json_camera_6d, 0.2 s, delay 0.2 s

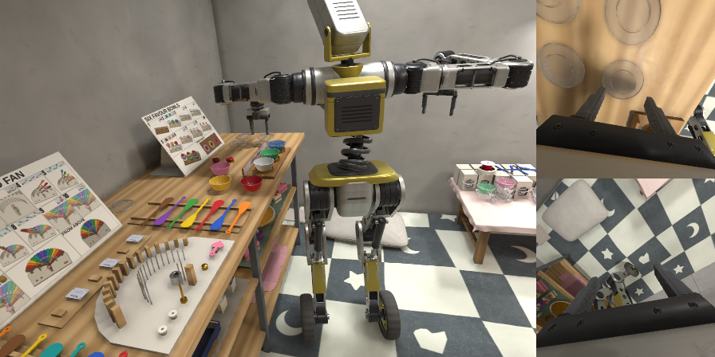R 713 -282 1345, 10 90 43, 78 20 -60, 95. L -41 -239 1647, 9 90 42, 95 5 -31, 68. Base. Camera 552, -9 -90 -43
{"right": {"position": [0.713, -0.282, 1.345], "rotation": [0.623, -0.391, 0.677, 0.776, 0.202, -0.598], "gripper": 0.095}, "left": {"position": [-0.041, -0.239, 1.647], "rotation": [0.299, -0.427, 0.853, 0.950, 0.045, -0.310], "gripper": 0.068}, "base": [0.000, 0.000, 0.000]}

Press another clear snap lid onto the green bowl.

{"right": {"position": [0.713, -0.281, 1.345], "rotation": [0.623, -0.391, 0.678, 0.776, 0.201, -0.597], "gripper": 0.095}, "left": {"position": [-0.046, -0.239, 1.658], "rotation": [0.307, -0.433, 0.847, 0.947, 0.054, -0.315], "gripper": 0.068}, "base": [0.000, 0.000, 0.000]}
